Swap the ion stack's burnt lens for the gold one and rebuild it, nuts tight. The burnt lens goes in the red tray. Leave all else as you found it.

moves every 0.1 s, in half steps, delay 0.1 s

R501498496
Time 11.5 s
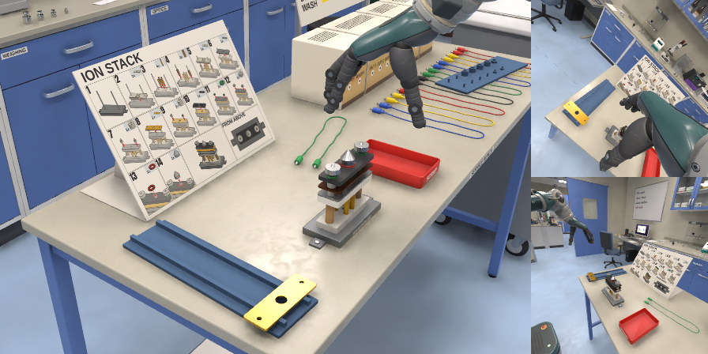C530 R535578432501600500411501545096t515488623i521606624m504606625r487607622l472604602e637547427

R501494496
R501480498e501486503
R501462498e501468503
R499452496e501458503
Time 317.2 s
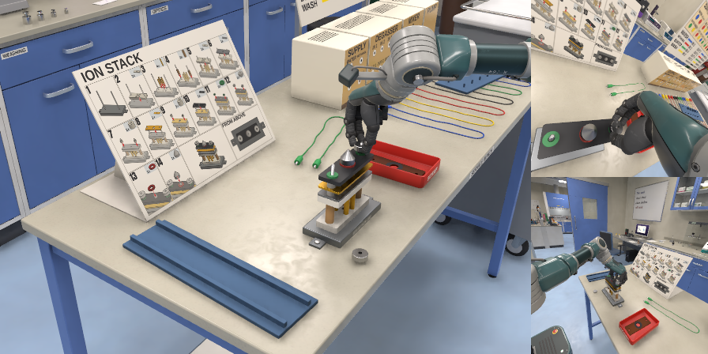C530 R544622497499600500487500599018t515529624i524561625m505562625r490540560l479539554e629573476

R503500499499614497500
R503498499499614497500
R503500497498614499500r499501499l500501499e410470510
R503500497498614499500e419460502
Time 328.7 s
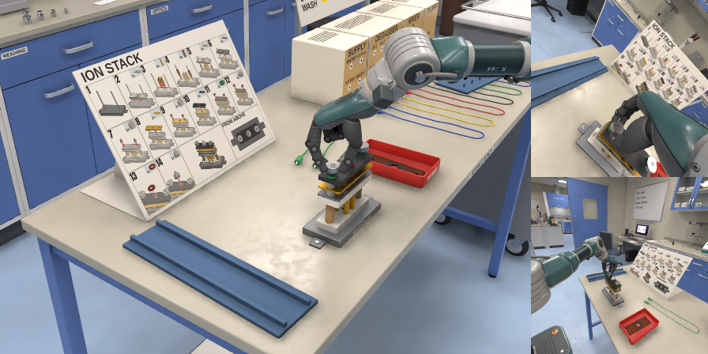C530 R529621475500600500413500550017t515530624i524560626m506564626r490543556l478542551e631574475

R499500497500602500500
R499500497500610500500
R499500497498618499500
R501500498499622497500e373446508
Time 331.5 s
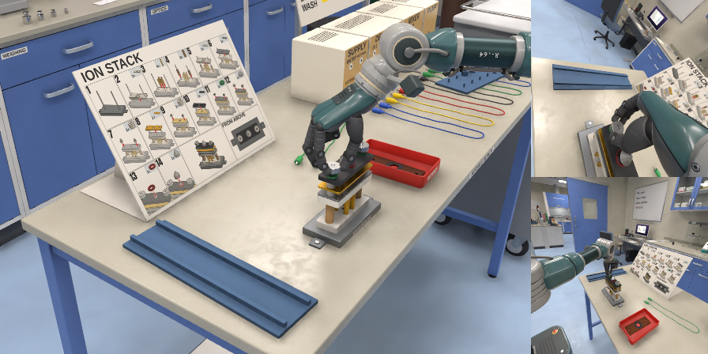C530 R529622475500600499401500489017t516529624i525560626m506563625r490543556l478542551e634576473

R501496498503496499500t502515496i498494498m500491496
R498496499503486499500t501507498i499497499m500496498
R498496499503456499500t500499500i501500500m500501500
R500496500502426501500i500501500
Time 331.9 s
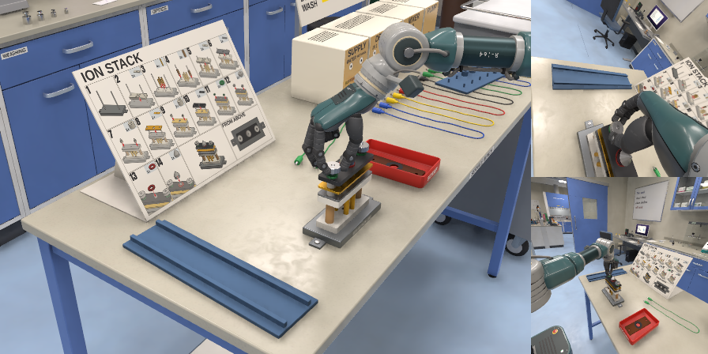C530 R529621475501600500402501481019t516528625i524561626m506563625r490543556l478542551e632575474

R501498498500404500500t499499500i500501500m500502500
R501498498500390500500t499499500i500502500m500503500e421464522
R501498496502380501500t499497499i500503499m500504500
R501498496502378501500t499495499i499508499m500504500r500498504l500498504
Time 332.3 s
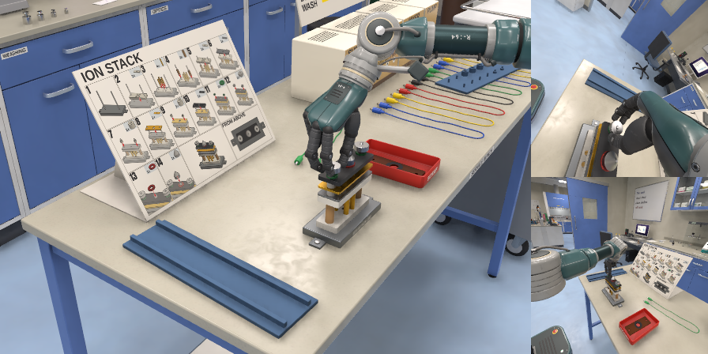C530 R529621476500600500438500421024t516526625i525564626m506566625r490543556l478542551e617568479

R502500494501376498500t499498500r500499504l500499503
R501500496501376498500i499503500r500498507l501498505e387470502
R503500497501376498500l500500503
R503498497503378499500r500499505l500500503
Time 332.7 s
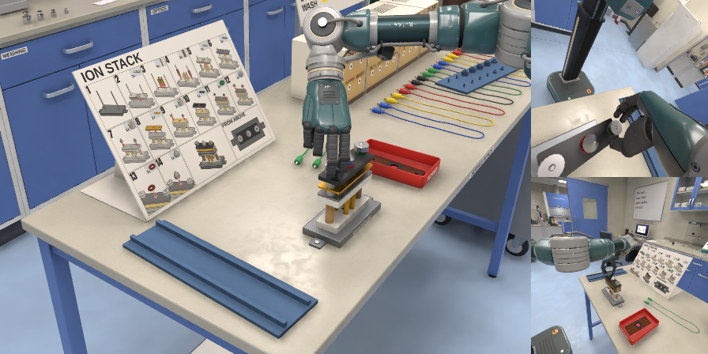C530 R529621475499600500523500403032t515524625i524570625m506569625r490541562l479540556e595562480

R503500497503378499500r500500502l500500502e428482488
R504498499503378499500r500500502
R503498499503376497500l500500501e456476487
R503500499505376497500l500500501e473462487
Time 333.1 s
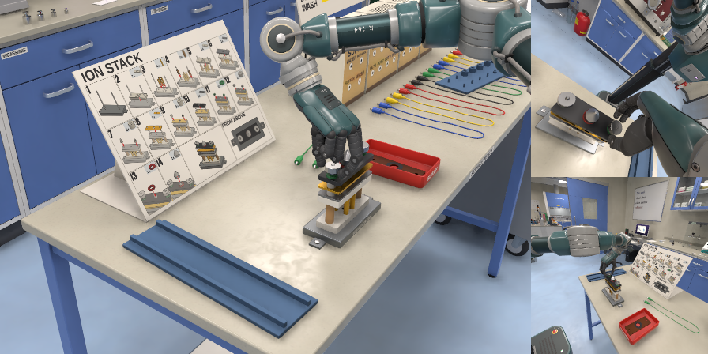C530 R529621475499600499590501456031t515524625i524570625m506570625r490540566l478540558e583558478

R502498501504378499500e493460489
R503498499503378499500
R503498499503378499500
R500498500502378501500l501499501e549494506
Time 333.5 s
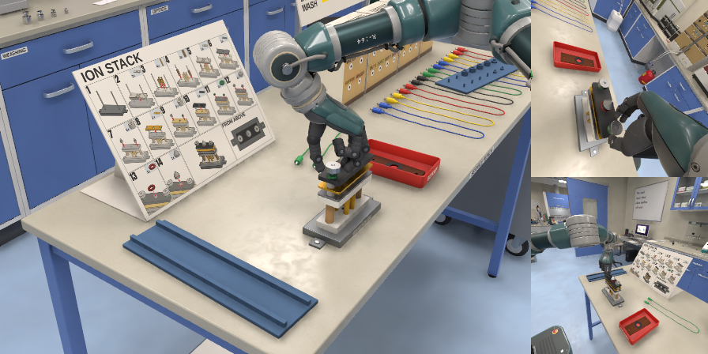C530 R529621476500600499590500543031t515524625i524570625m506570625r490540566l478540559e586553477

R501498498502380501500
R499498496503380499500
R499500497502378501500
R499500497502378501500
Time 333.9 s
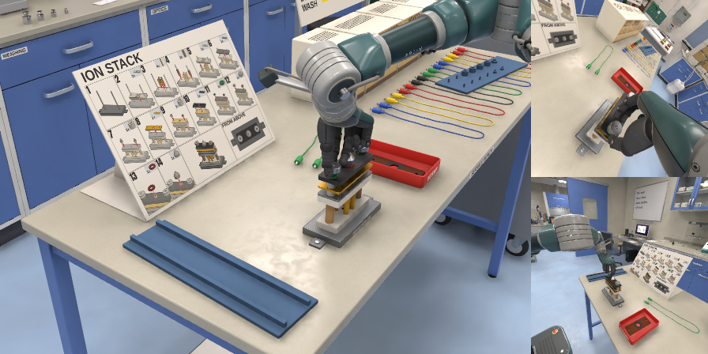C530 R529621476500600499523501597031t515524625i524570625m506570625r490540566l479539560e603556479

R501498496502380501500
R501498496502386501500
R499498496501390503500
R499500497499398502500
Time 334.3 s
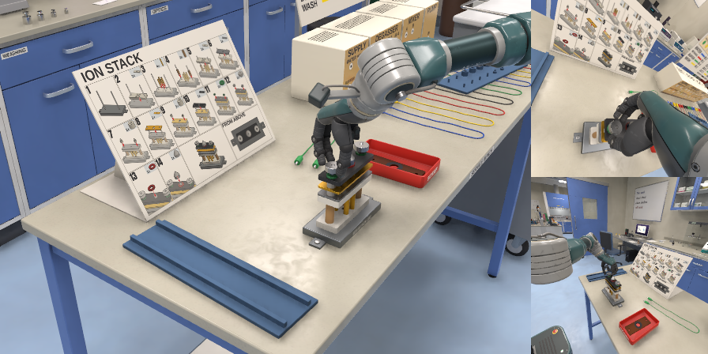C530 R529621476501600500441501581031t515524625i524570625m506570625r490540566l479539560e626570476

R499498497499404502500
R501498498501430503500
R500498500501468504500
hold
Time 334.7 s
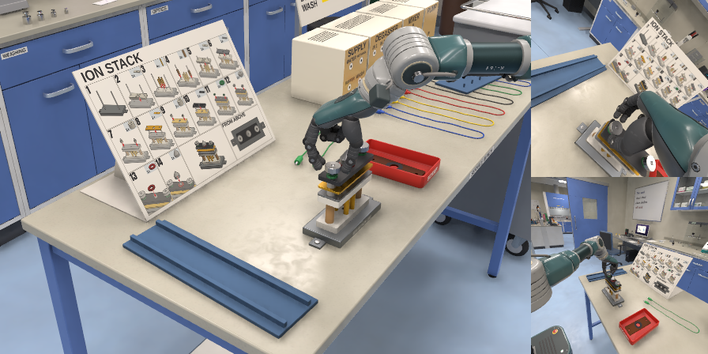C530 R529621476500600501406500534031t515524625i524570625m506570625r490540566l479539560e634576473

hold
Rt500501500m500499500
Rt500506500i500496500m500495500
hold
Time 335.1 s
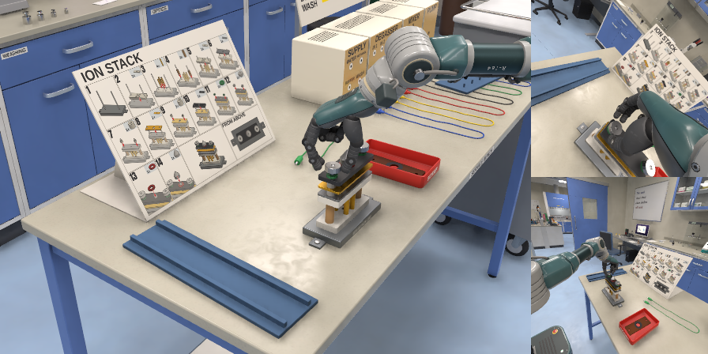C530 R529621476499600500406499534028t515525625i524569625m506568625r490540566l479539560e634576473

Rt500501500i500495500m500495500
Ri500495500m500495500
Ri500495500m500495500
Ri500495500m500497500
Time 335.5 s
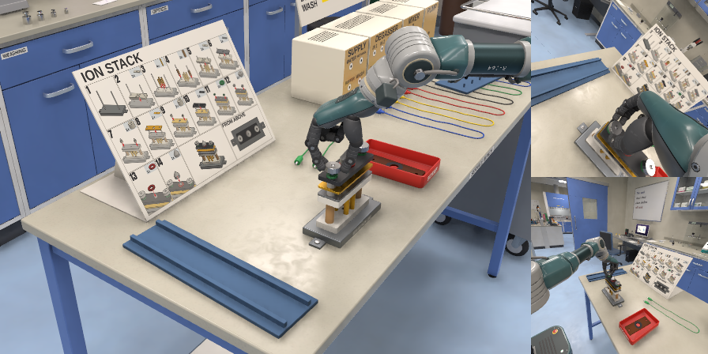C530 R529621476499600500406499534022t515525625i524562625m506562626r490540566l479539560e634576473

R501500496499524497500i500497500m500500499
R503500497499560497500t500508498m500497498r500500499l500500499
R503500497500586500500t501513497i499496498m500494497r500500497l500500497
R503500497500600500500t501512497i499495498m500493498l501500497
